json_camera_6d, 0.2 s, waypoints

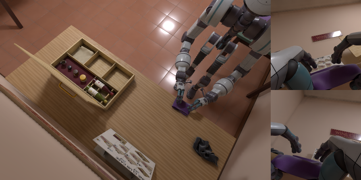R 375 93 1505, -17 99 2, -21 -1 -98, 73, tips 22 13 154, 30 105 154, 6 107 154. L 452 151 1485, -85 50 18, 21 2 98, 78, tips 22 -10 153, 30 -109 155, 6 -108 154. Base. Camera 2197, 8 -40 -91
{"right": {"position": [0.375, 0.093, 1.505], "rotation": [0.963, 0.170, -0.209, -0.210, -0.013, -0.978], "gripper": 0.073, "thumb": [0.022, 0.013, 0.154], "index": [0.030, 0.105, 0.154], "middle": [0.006, 0.107, 0.154]}, "left": {"position": [0.452, 0.151, 1.485], "rotation": [-0.488, -0.864, 0.121, 0.212, 0.017, 0.977], "gripper": 0.078, "thumb": [0.022, -0.010, 0.153], "index": [0.030, -0.109, 0.155], "middle": [0.006, -0.108, 0.154]}, "base": [0.000, 0.000, 0.000]}

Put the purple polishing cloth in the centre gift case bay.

{"right": {"position": [0.378, 0.088, 1.504], "rotation": [0.963, 0.170, -0.209, -0.210, -0.014, -0.978], "gripper": 0.075, "thumb": [0.022, 0.011, 0.153], "index": [0.030, 0.104, 0.154], "middle": [0.006, 0.105, 0.154]}, "left": {"position": [0.455, 0.146, 1.485], "rotation": [-0.488, -0.864, 0.121, 0.212, 0.017, 0.977], "gripper": 0.075, "thumb": [0.022, -0.011, 0.153], "index": [0.030, -0.107, 0.155], "middle": [0.006, -0.105, 0.154]}, "base": [0.000, 0.000, 0.000]}
